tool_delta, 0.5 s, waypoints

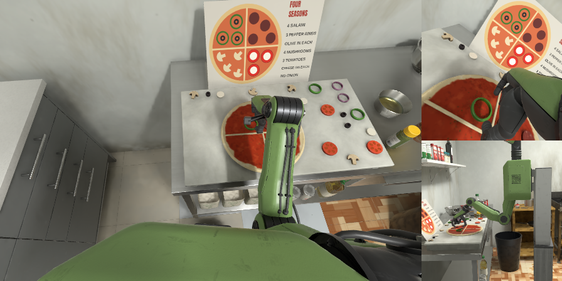R 151 590 390, 0 100 0, -6 0 100, 36, tips 15 11 113, 15 82 114, 6 43 74, -10 40 66. Camera 1583, 0 88 47, 100 0 0

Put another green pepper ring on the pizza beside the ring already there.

R327511494500499568501t500500500i500500500m500500500r500500500
